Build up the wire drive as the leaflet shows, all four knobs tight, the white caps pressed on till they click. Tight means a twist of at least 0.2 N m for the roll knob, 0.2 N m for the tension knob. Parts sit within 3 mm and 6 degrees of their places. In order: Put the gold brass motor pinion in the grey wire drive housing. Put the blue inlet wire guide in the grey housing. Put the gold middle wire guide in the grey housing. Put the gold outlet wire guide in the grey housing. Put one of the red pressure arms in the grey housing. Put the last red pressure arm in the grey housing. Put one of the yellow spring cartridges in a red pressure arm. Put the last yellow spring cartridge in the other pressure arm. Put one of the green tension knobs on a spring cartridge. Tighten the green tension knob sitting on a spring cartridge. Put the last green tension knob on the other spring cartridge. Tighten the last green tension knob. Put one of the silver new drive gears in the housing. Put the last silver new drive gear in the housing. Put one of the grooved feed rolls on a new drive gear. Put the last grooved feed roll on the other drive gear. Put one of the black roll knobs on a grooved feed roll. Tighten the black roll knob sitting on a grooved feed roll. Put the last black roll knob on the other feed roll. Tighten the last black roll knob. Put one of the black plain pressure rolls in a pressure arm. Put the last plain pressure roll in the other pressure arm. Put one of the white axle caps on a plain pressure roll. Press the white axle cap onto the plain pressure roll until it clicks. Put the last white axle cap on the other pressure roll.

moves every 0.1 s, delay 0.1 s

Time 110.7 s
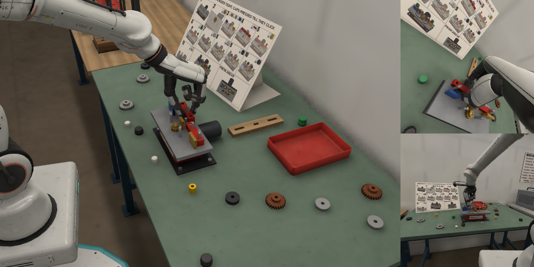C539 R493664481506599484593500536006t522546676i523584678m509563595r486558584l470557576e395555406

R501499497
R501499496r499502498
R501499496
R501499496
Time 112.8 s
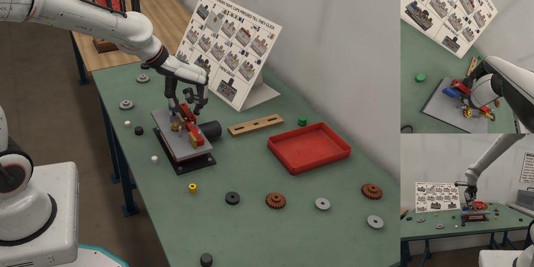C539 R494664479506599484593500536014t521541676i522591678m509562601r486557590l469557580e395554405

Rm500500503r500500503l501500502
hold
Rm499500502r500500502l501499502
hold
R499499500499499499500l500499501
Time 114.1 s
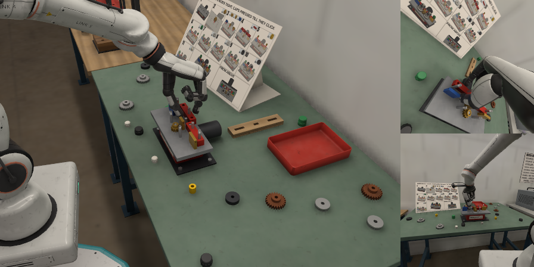C539 R493664480510597477593500538014t521541676i522591678m508562605r486557594l469555584e396555407

R500500499
hold
Rt500502500i500496500
Rt500505500i500494500
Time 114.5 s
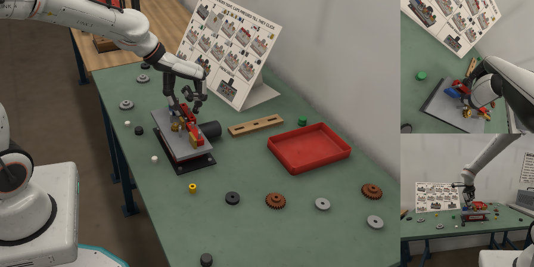C539 R493664480510597476593500538014t521541676i522591678m508562605r486557594l469555584e396555408

Ri500494500
Rt500504500i500494500
Rt500504500i500494500
Rt500503499i500495498
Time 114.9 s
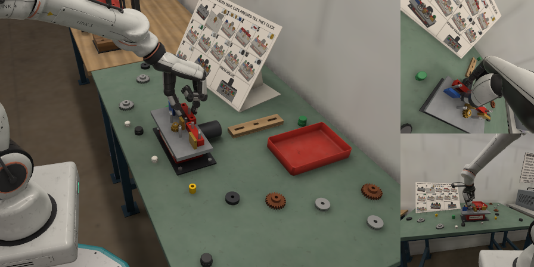C539 R493664480510597476593500538006t521546677i522585679m508562605r486557594l469555584e396555408

Rt501511497i502488496m500500497r500500497l501501498
Rt502519494i503481493m501500495r500500496l501501496
Rt502523492i503479492r500500496
Rt502523492i504479492m500500495r500500496l501501496
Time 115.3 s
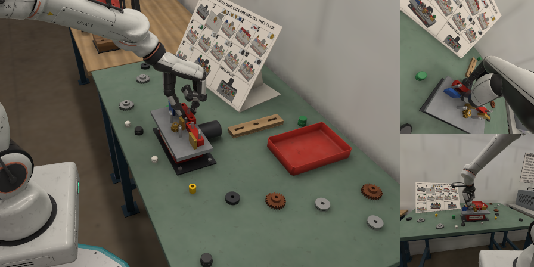C539 R493664480510597476593500537004t521547676i522582678m509562602r486557591l470556581e396555408

Rt502523493m500500496r500500496l501501497
Ri504478492m500500496r500501496l501501497
Rm500500496r500501496l500501497
Rm500500496r500501496l500501497
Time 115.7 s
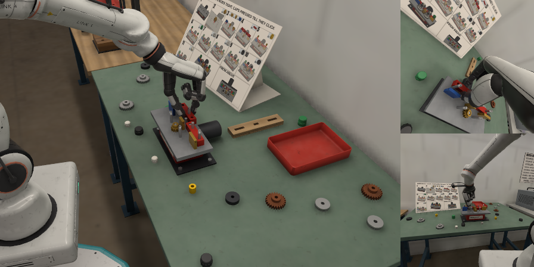C539 R493664480510597476593500537003t521547676i523582678m509562597r486558586l470557577e396555408

Rm500500496r500501496l500501497
Rm500500496r500501496l500501497
hold
Rm500501497r499502498
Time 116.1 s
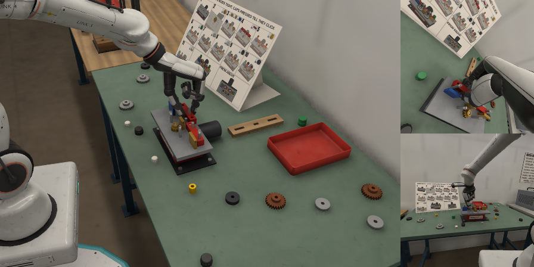C539 R493664480510597476593500537004t521548676i523583678m509562591r486559581l469559573e396555408

hold
hold
R500497499
R499495499
R499492499
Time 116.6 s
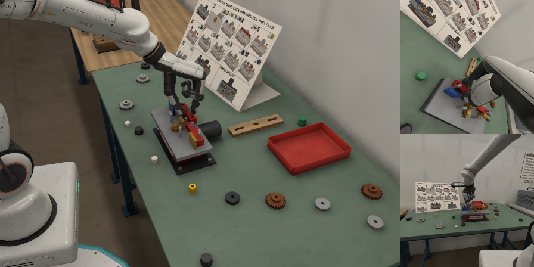C539 R493663480510597476593500537004t521548676i523583678m509563589r486560580l469559573e396555407

R500489499
R500486499
R500484499
R499484499
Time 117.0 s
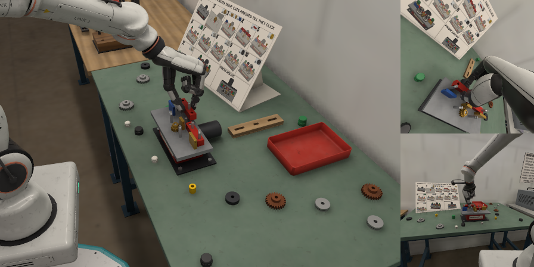C539 R493659480510597476593500537004t521548676i523583678m509563589r486560580l469559573e395555406

R499485498
R499485498
R498485498
R494489499501501499500
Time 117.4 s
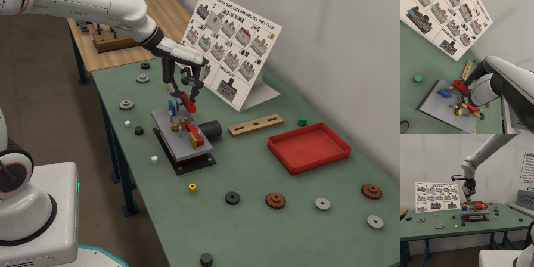C539 R493652480510597476593500537004t521548676i523583678m509563589r486560580l469559573e393554404

R490495499501502497500t503522493m500501500r500501499
R490499498501502497500
R492501499501501498500
R496502499
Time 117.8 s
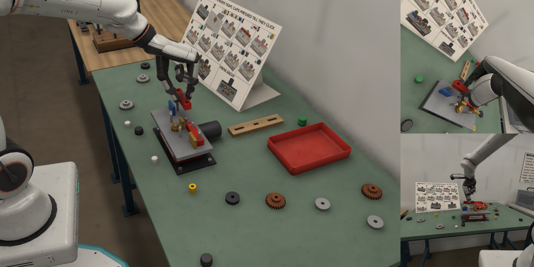C539 R489650480513597478594496535004t521548676i523583678m509564589r486561580l469559572e390554401

R499501499
R500500499
hold
hold
R500500499500500501500
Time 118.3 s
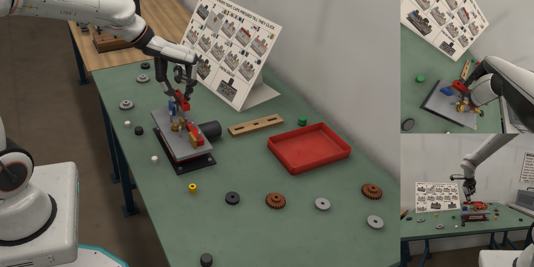C539 R489651480513597478594496535004t521548676i523583678m509564589r486561580l469559572e390554400

R500500500
R500500500499499501500
R500500500499498502500
hold
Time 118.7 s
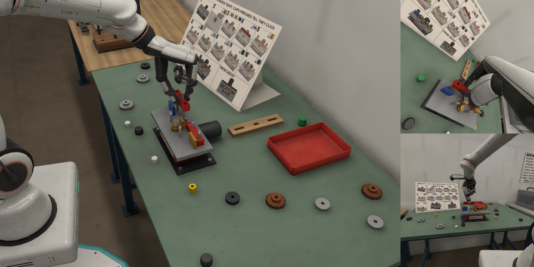C539 R489652480512597477593497536004t521548676i523583678m509564589r486561580l469559572e391554401

hold
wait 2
R500500499
R500501499
R500502499
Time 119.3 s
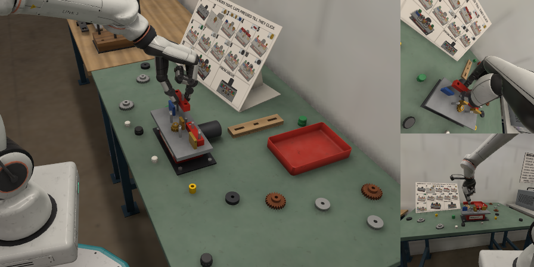C539 R489652480511597477593498537004t521548676i523583678m509564589r486561580l469559572e391554401

hold
R500501499
R500502499t504522493
hold
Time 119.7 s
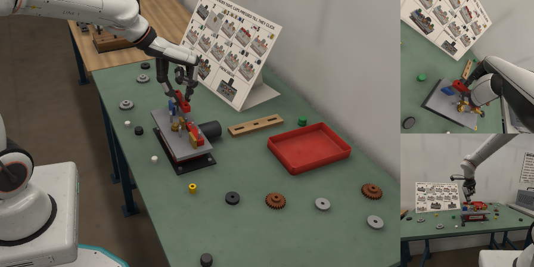C539 R489653480511597477593498537004t521548676i523583678m509564589r486561580l469559572e391554401

R499501500
hold
hold
R499498500499501499500
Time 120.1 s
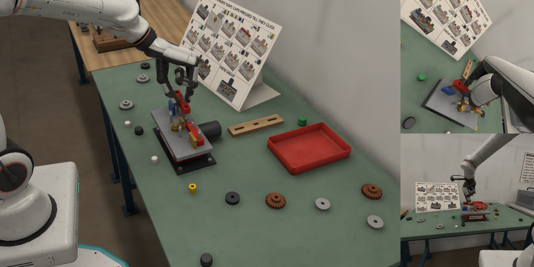C539 R489653480511597477593498537004t521548676i523583678m509564589r486561580l469559572e391554402

R499495500497501498500
R499495501495501497500
R499496501493502495500
R499497501494502496500
